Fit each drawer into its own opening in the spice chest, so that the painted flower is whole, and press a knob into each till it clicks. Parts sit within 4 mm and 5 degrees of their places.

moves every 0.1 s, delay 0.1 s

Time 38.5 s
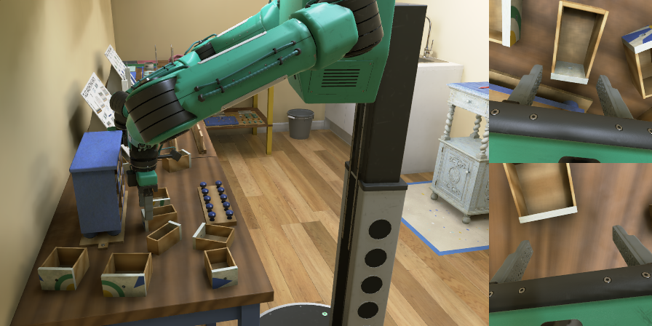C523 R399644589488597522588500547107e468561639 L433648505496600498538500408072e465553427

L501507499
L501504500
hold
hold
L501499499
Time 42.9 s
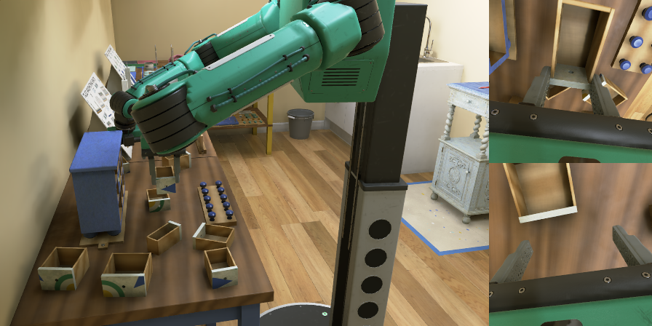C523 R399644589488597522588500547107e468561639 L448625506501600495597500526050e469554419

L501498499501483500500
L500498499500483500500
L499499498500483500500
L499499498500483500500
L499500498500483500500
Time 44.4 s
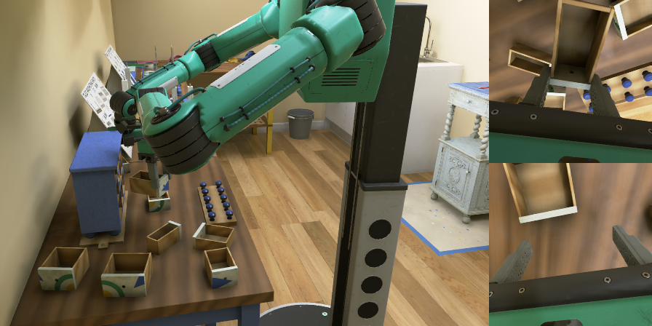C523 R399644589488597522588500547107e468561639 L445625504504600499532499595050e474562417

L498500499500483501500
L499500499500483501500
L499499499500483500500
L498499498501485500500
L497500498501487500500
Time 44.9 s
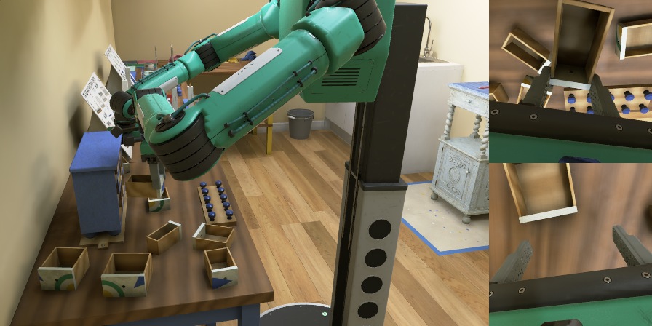C523 R399644589488597522588500547107e468561639 L444625504504600500500500600050e476565417

L497500498500489500500
L496499499500491500500
L496499499500494500500
L497499499500496500500
L498500499
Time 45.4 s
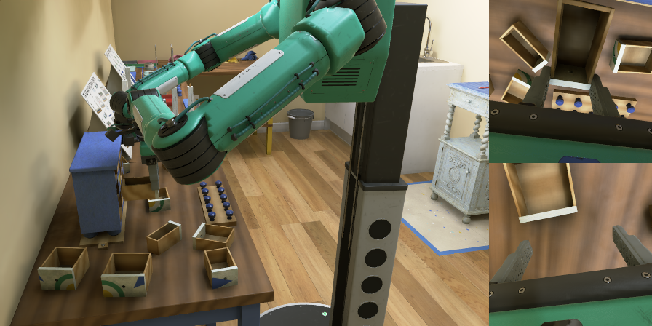C523 R399644589488597522588500547107e468561639 L441625503504600502481499598050e477566417

L498500499
L499499499
hold
hold
L501499499
L500499499
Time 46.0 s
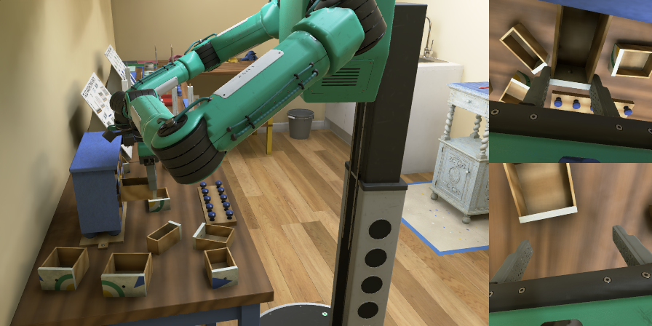C523 R399644589488597522588500547107e468561639 L440625503504600502480499598050e477566417

L498499498499499500500
L498499499
L498499499
L498499498
L497499498
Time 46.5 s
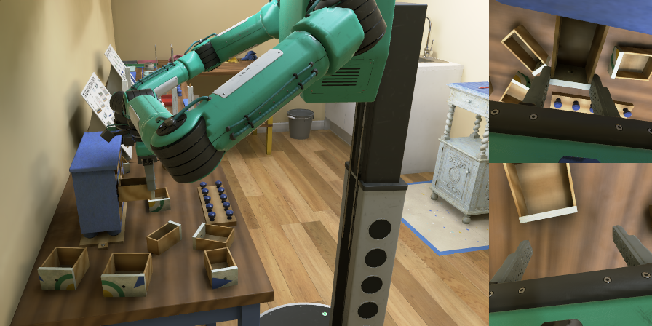C523 R399644589488597522588500547107e468561639 L438625502505600501479500598050e476566418

L496499498
L495499498500500501500
L495499498
L496499498
L496499498
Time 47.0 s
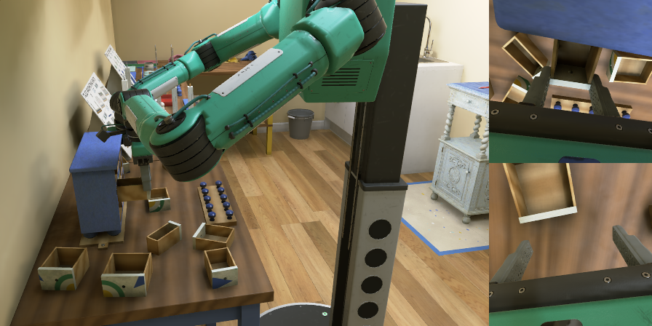C523 R399644589488597522588500547107e468561639 L436625502504600501479500598050e476566418

L496499498
L496499498
L496499498
L496499498
L496499497
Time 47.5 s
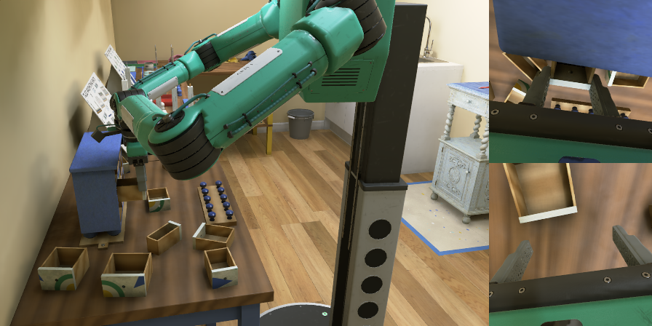C523 R399644589488597522588500547107e468561639 L433625501504600501479500598050e475565419

L496499498
L496499498
L496499498
L496500498
L496500498
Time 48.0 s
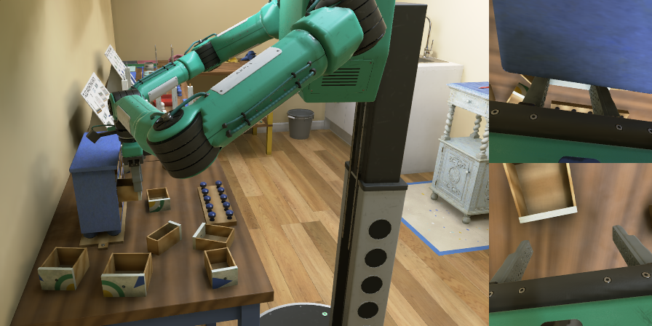C523 R399644589488597522588500547107e468561639 L430625501504600501479500598050e475565419

L496499498
L496498498
L496498498
L496499498
L496500498
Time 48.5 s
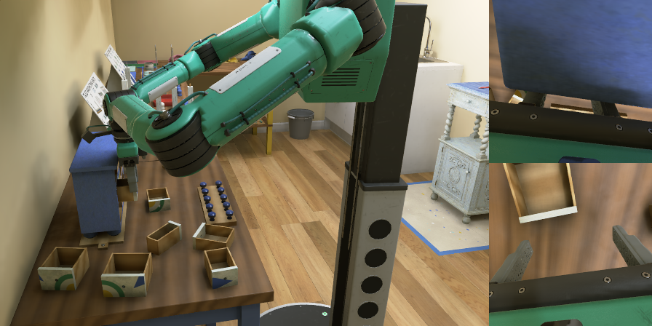C523 R399644589488597522588500547107e468561639 L427625500504600501479500598050e474564420

L497500499
L499500499
L500499499
L501499499
hold
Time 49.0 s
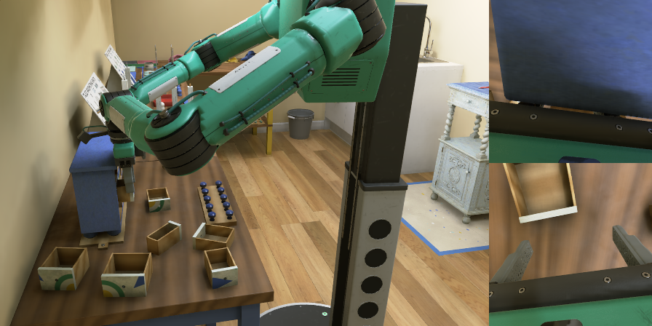C523 R399644589488597522588500547107e468561639 L426626500504600501479500598050e473564420

hold
L501499499500500500514
L501499499500500500508
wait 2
L502500500500500502500
L503501500499500504500
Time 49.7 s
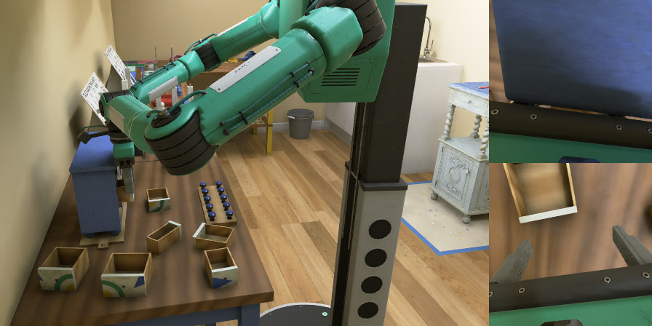C523 R399644589488597522588500547107e468561639 L425626500504600501479500598058e473564420

L505502500498500508500
L506502501497500512500
L506502501497500514500
L507502501497500515500e503501495
L507502500497500515500
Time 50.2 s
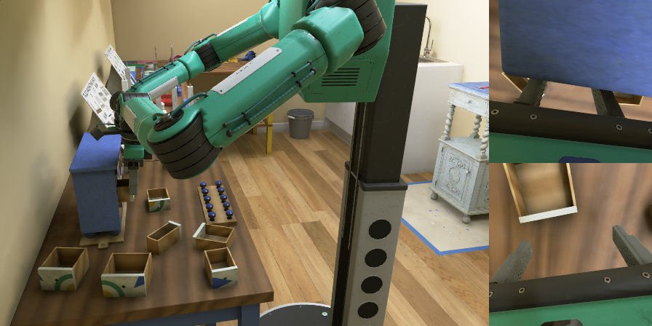C523 R399644589488597522588500547107e468561639 L427627500487599497479500598058e475565418

L506502501497500514500
L506501501497500514500
L507501501496500515500
L506501501497500513500
L505501502498500510500
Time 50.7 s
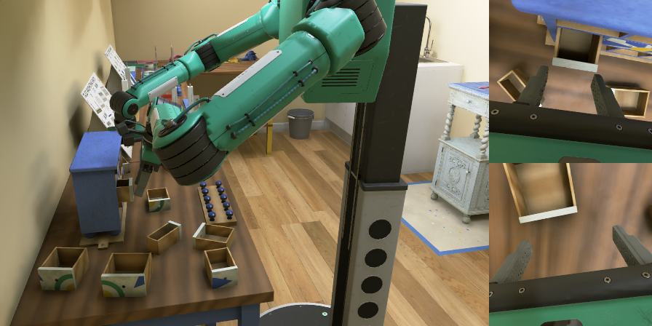C523 R399644589488597522588500547107e468561639 L430628500460591491479500598058e478567416

L504500500499500506500
L502500500499500503500
hold
L501499500500500500500
L501499499500500500464
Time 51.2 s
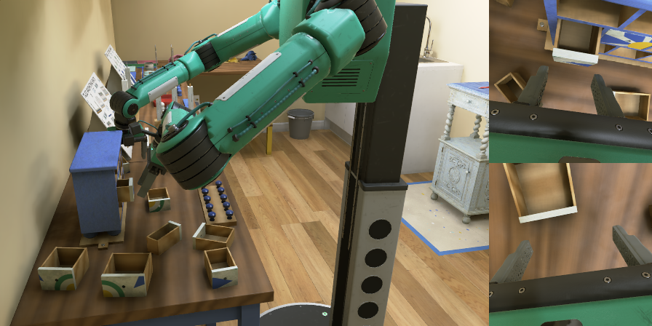C523 R399644589488597522588500547107e468561639 L431629501451587489479500598058e479569417

hold
hold
hold
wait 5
L500499499
L499499499
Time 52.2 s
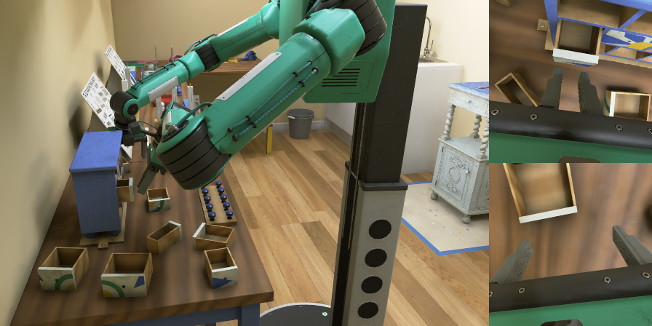C523 R399644589488597522588500547107e468561639 L431629501451587489479500598022e479569417

L497499498
L496499498
L496499498
L497499499
L497499499
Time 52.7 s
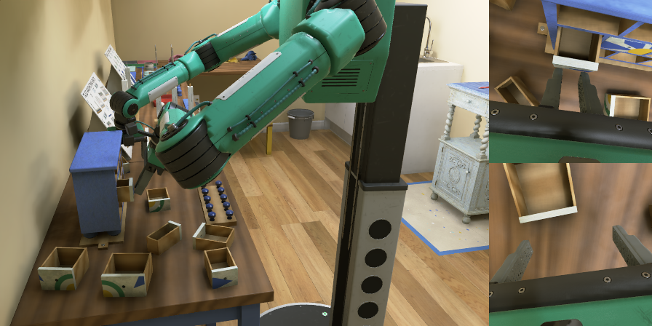C523 R399644589488597522588500547107e468561639 L429629500451587489479500598022e478568417

L496499499
L496499499
L496499499
L496499499
L496499499
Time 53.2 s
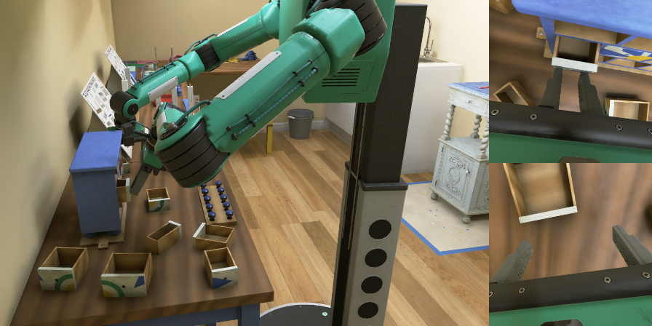C523 R399644589488597522588500547107e468561639 L427629500451587489479500598022e478568417

L496499498
L496499498
L496499498
L496499498
L496499499
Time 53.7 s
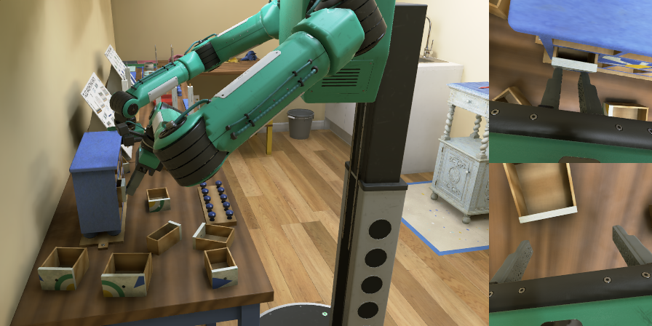C523 R399644589488597522588500547107e468561639 L424629499451587489479500598022e477567417

L496499499
L496499499
L496499498
L496499498e497496501
L496499498
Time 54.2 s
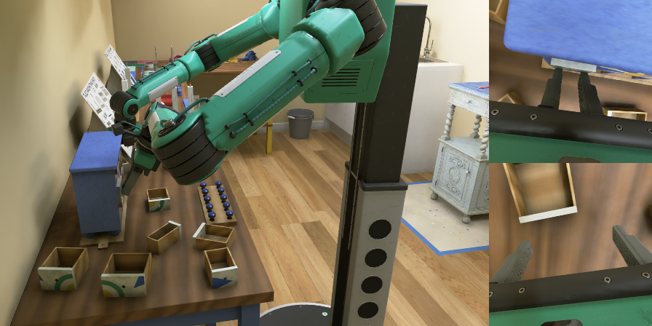C523 R399644589488597522588500547107e468561639 L421629499451587489479500598022e477567417

L497499499
L497500499
L498500499
L498499498
hold
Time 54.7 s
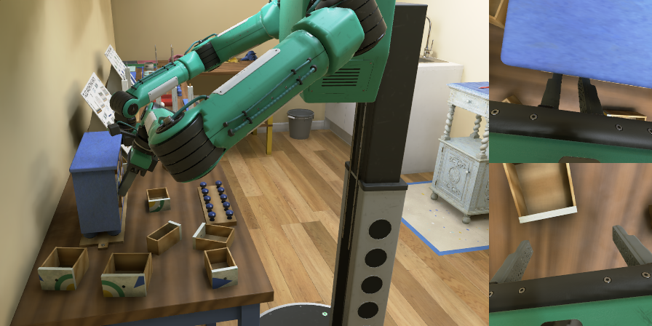C523 R399644589488597522588500547107e468561639 L419629499451587489479500598022e476566418

L501499499500500500500
hold
hold
hold
hold
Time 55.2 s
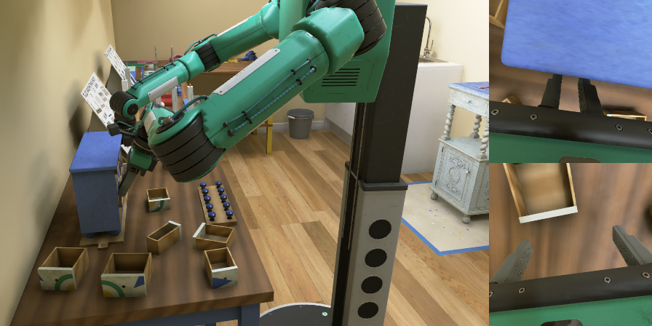C523 R399644589488597522588500547107e468561639 L419629499452587490479500598022e476566417

hold
L503500500
L505500501
L509500502
L513499502500501500506
L515499503500503500500
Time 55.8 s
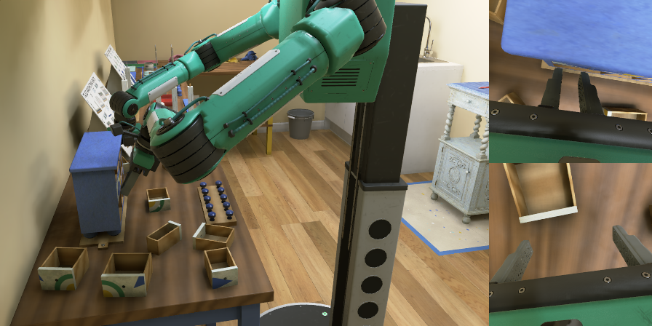C523 R399644589488597522588500547107e468561639 L422629499452587490479500598025e477566417

L516500505500504501500
L516501507500507501500
L515501509500510500507
L512502510500512500500
L510503511501514500507
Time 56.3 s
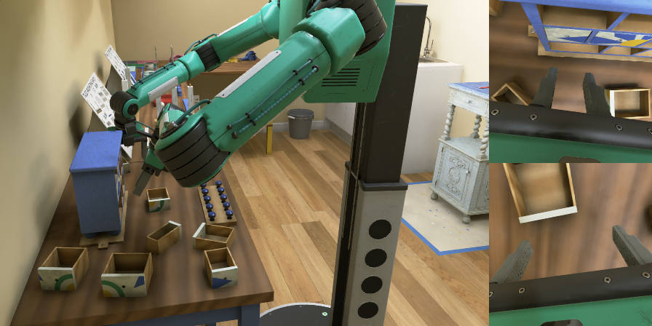C523 R399644589488597522588500547107e468561639 L430630503450587496492500600035e478567416

L508503511501516500500
L508503510500517500508e498492496
L508503511500518500500
L508503511500518500507
L507503511500517500500
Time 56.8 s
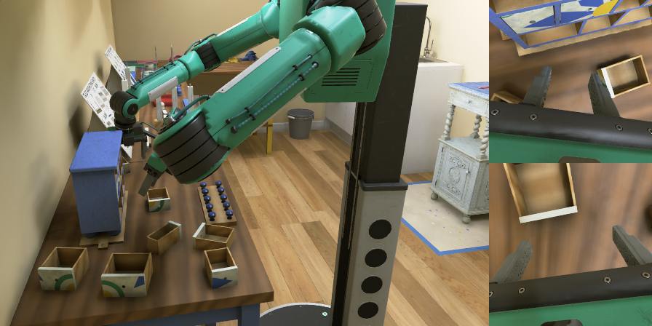C523 R399644589488597522588500547107e468561639 L434632509451587512523500597057e478565414

L507503511500517500507
L507503511501517500500
L507504511501517500505e495491499
L506505510500518500500
L504504510500518500504
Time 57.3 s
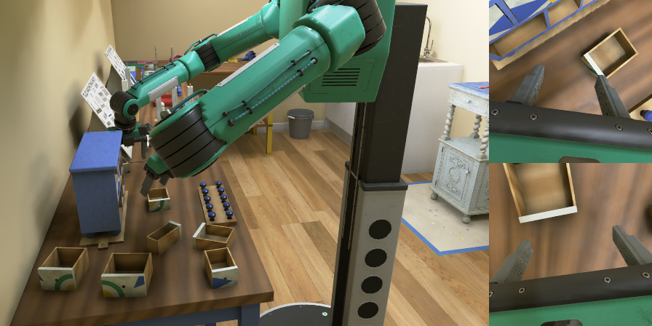C523 R399644589488597522588500547107e468561639 L437634515457586527553500585069e477562412

L503505510500517500500
L503505511500517500504
L502506511501517500500e489488507
L501507510500518500503
L501507509500518500500
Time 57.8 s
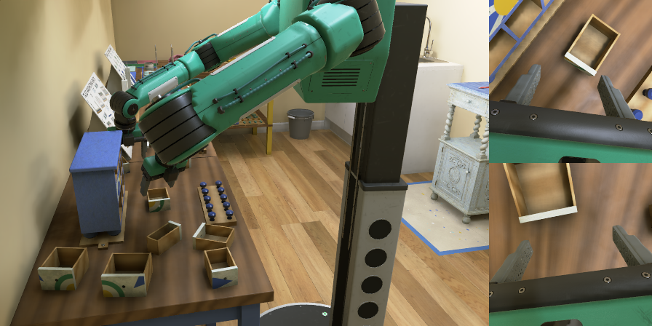C523 R399644589488597522588500547107e468561639 L438638521468586539578500563080e473557414

L501506509500517500500
L500506509500515500500
L500505508500514500503e487485514
L501505506500512500500e488486514
L501504504500509500500e490489512
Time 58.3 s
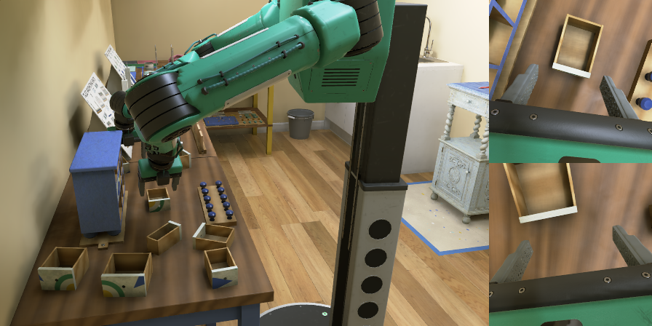C523 R399644589488597522588500547107e468561639 L437642526481586547593500537083e467550420

L501502503500507500500
L501500502500504500500
L501499501500502500500
L502499500501501500504
hold
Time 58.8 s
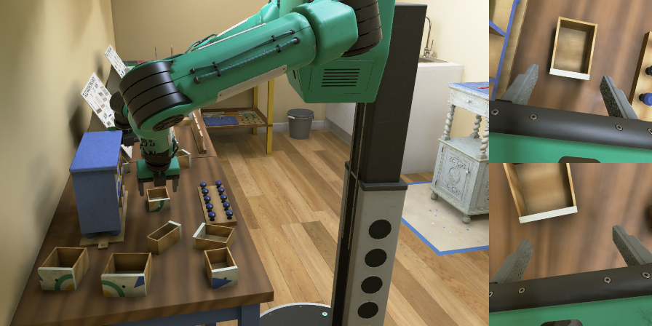C523 R399644589488597522588500547107e468561639 L437643528486586548596500528083e463546424

L501500499500500500497
hold
hold
L502499500
hold
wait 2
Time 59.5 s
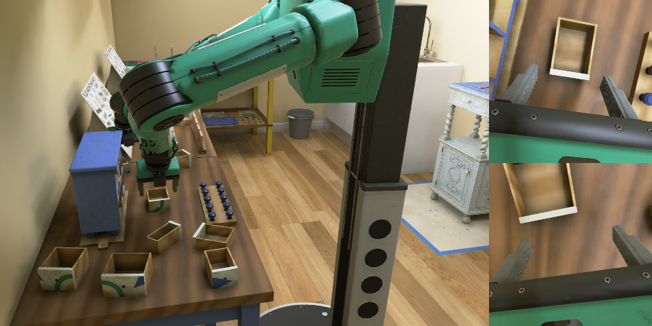C523 R399644589488597522588500547107e468561639 L437643528486586548596500528084e463546424

hold
L501501500
L501504501
L501508502
L501510503
L500513503499499500500
L499515504
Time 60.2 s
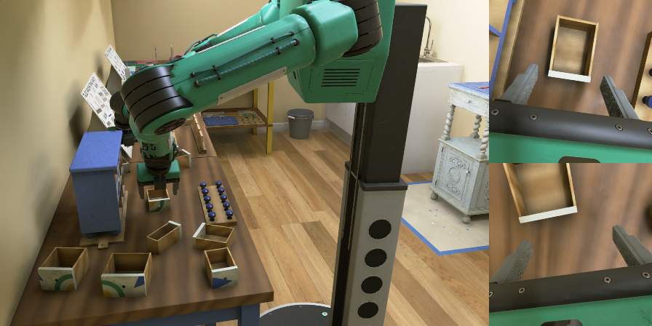C523 R399644589488597522588500547107e468561639 L437646529486586549596500528084e464548426

L500515504e499508511
L500513503e499507510
L501511502e500507507
L502509501e500506506
L501506500e500503504
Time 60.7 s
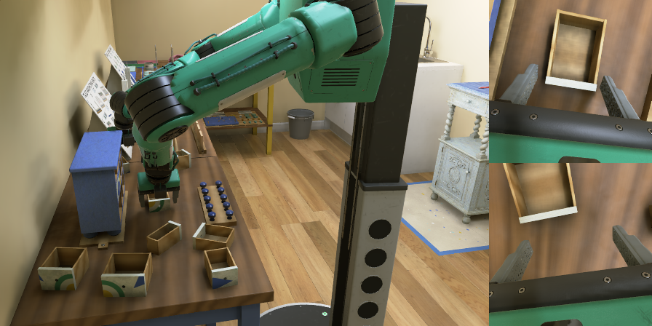C523 R399644589488597522588500547107e468561639 L437654531486587548596500529084e464553430

L501503500e499502503
Le499500502
hold
hold
L502500499
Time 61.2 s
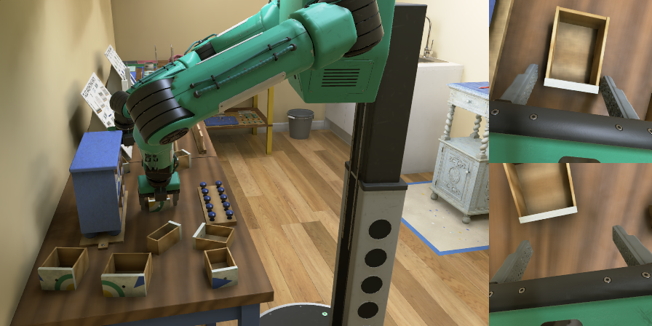C523 R399644589488597522588500547107e468561639 L436656531486587548596500529084e464554431

hold
hold
L501499499500500500468
hold
hold
hold
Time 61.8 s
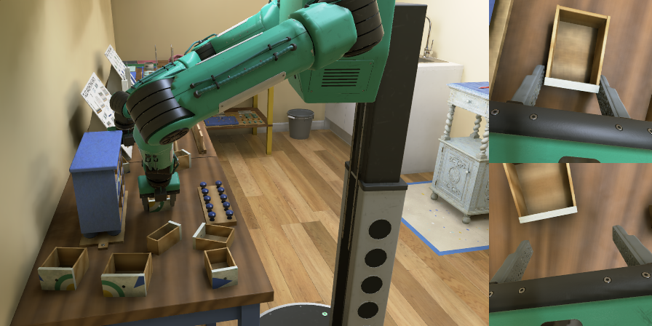C523 R399644589488597522588500547107e468561639 L436656531486587548596500529062e464555431

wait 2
L502496500
L502493499
L502490499
L502487498500498500500
L502483498500496501500
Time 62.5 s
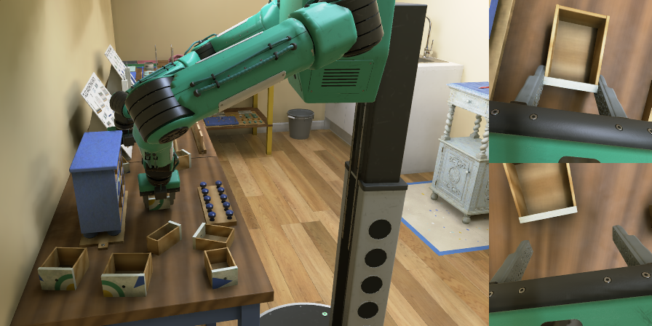C523 R399644589488597522588500547107e468561639 L437654531486587547596500529062e464553430

L503481497501495501500
L505480494501492500500
L505478493500489500500e506498486
L506478491500487500500
L508479490500485500500
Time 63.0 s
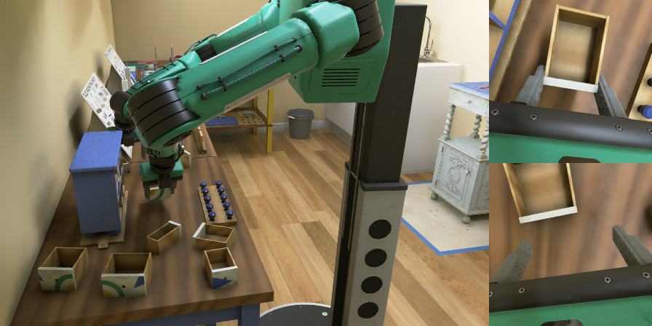C523 R399644589488597522588500547107e468561639 L438644528479587545591500541062e467553423

L509481489500483500500
L507481488500483500500
L506482488501483500500
L505482488501482501500e508505492
L505484489500482501500
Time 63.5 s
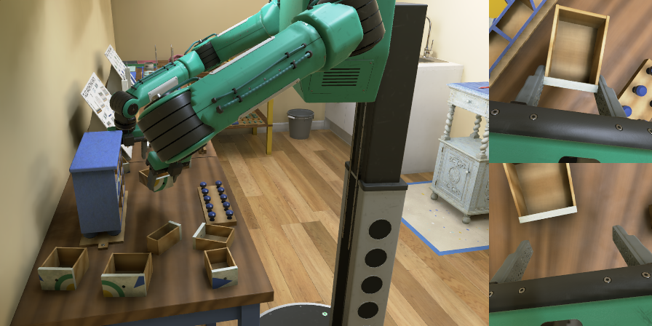C523 R399644589488597522588500547107e468561639 L441633522467587537574500567062e473557414

L504486490500483500500
L502488491500483500500
L501489490500483500500
L501490490500483500500
L502490490500482500500e500505504
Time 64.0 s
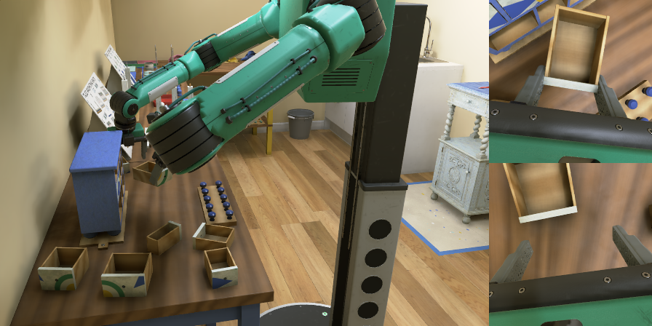C523 R399644589488597522588500547107e468561639 L442626517456586525548500588062e476560413

L502490490500482500500e498504505
L501490491500483500500
L501490491499483500500
L502490490499483500500
L502490490500483500500
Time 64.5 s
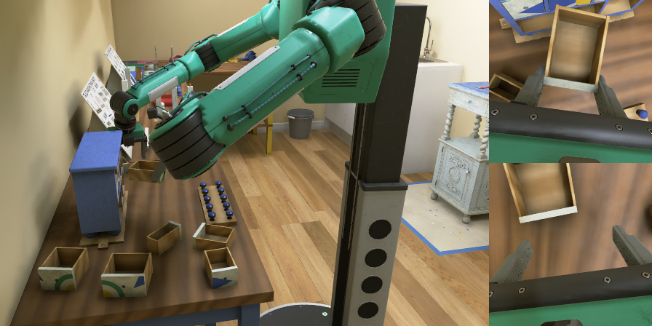C523 R399644589488597522588500547107e468561639 L442621512451587509517500599062e476564415

L502491490500483500500
L500492491500485500500
L499493491500487500500
L498494492500490500500
L497496494500492500500
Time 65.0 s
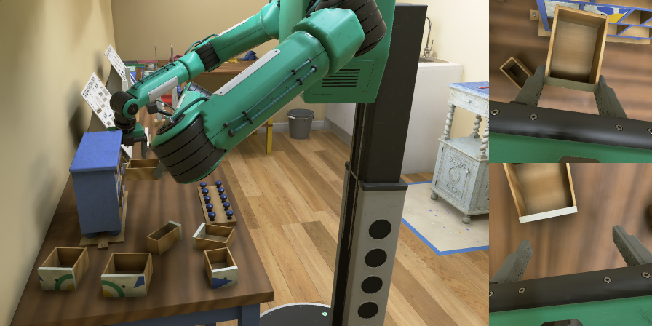C523 R399644589488597522588500547107e468561639 L442617507450587495490499599062e477566417

L496497495500495501500
L497498496500497501500
L497499497
L498500498
hold
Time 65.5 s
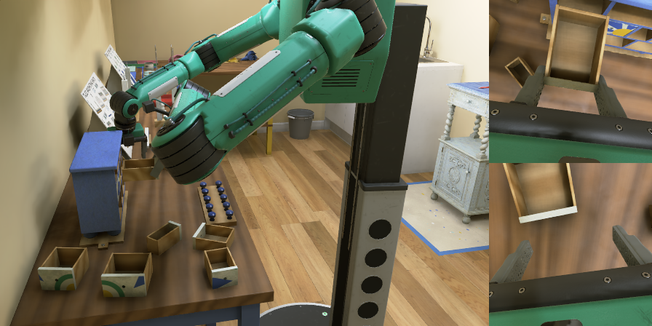C523 R399644589488597522588500547107e468561639 L440616504451587490479499598062e477567418

hold
hold
L500499499
L498500499499500500500
L497500499
L498499499
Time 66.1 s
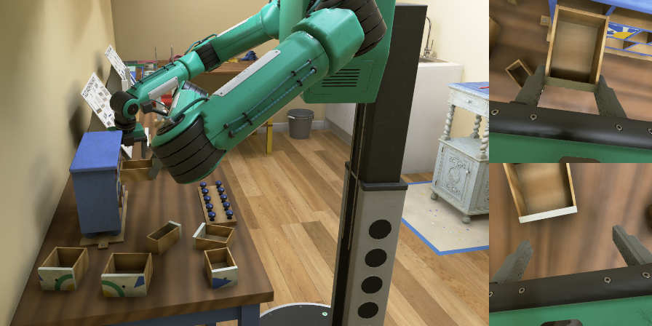C523 R399644589488597522588500547107e468561639 L438616504451587489479500598062e476567418

L498499499
L497499498e498495500
L496499498
L496499498
L496500498
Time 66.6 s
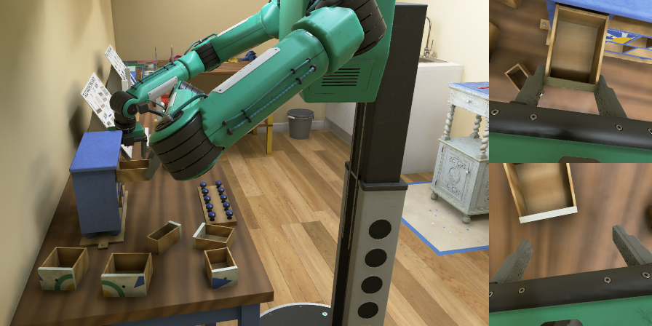C523 R399644589488597522588500547107e468561639 L436616504451587489479500598062e476565418

L496499498
L496499499
L496499499
L496499498
L496499498
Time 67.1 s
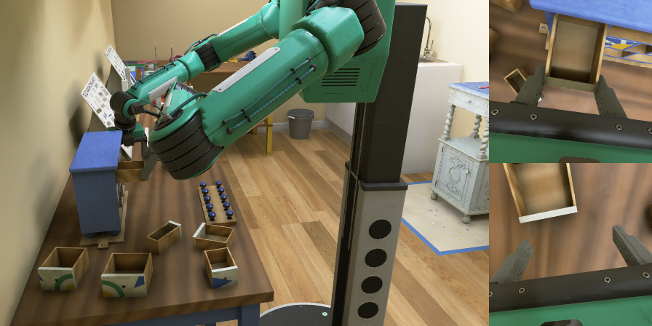C523 R399644589488597522588500547107e468561639 L433616503451587489479500598062e475565417

L496499499
L497499499
L497499499
L496499498
L496498498
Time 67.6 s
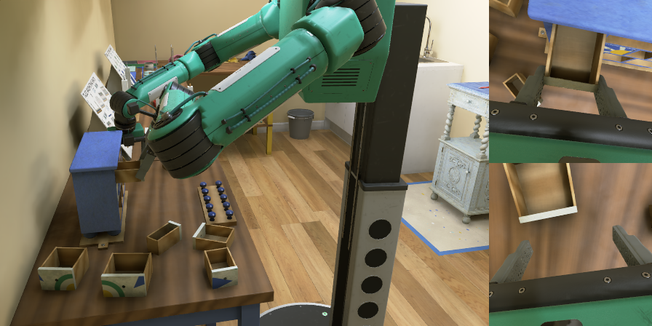C523 R399644589488597522588500547107e468561639 L431616502451587489479500598062e475564417

L496498498
L496499498
L496499498
L496499498
L496499498
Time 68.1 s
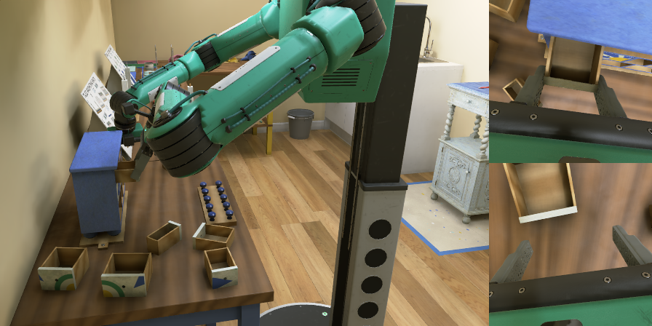C523 R399644589488597522588500547107e468561639 L428616502451586489479500598062e475563417

L496499498
L496499498
L496499499
L496500499
L497500499
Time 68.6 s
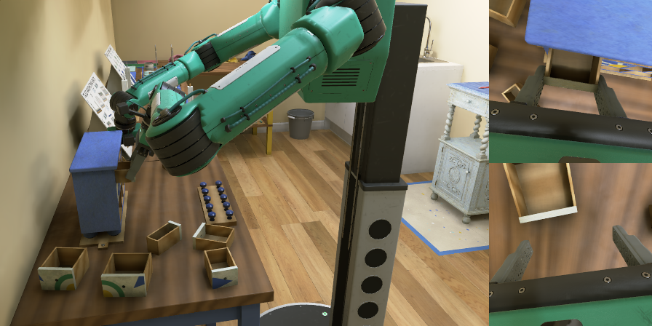C523 R399644589488597522588500547107e468561639 L425616501451587489479500598062e475563417

L497499498
L496498498
L496499498
L496499498
L496499498
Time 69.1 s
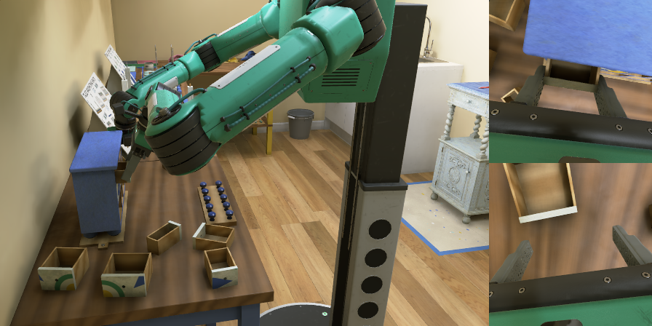C523 R399644589488597522588500547107e468561639 L422617500451587489479500598062e474562417

L497499498
L498499498
L499499499
L500499499
hold
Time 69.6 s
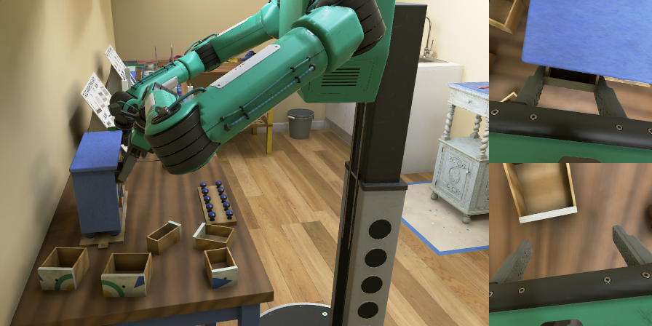C523 R399644589488597522588500547107e468561639 L421617500451587489479500598062e474562417

hold
L501499499500500500514
L501499499500500500508
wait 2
L503499500
L506499501
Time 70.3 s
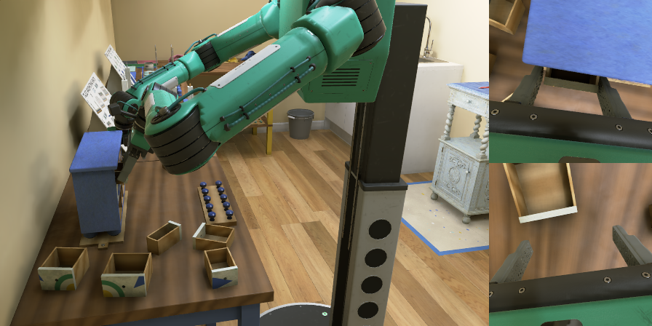C523 R399644589488597522588500547107e468561639 L420617500451587489479500598070e474562417

L511500502
L515501503
L515501504
L512501503
L508500502e499499501
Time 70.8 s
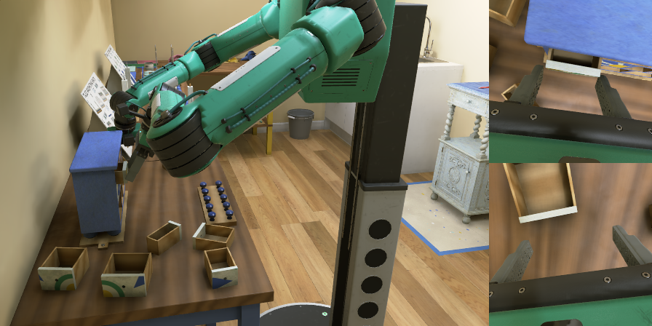C523 R399644589488597522588500547107e468561639 L426617501451586489479500598070e475564417

hold
L502499500
hold
L501499499500500500464
L501499499
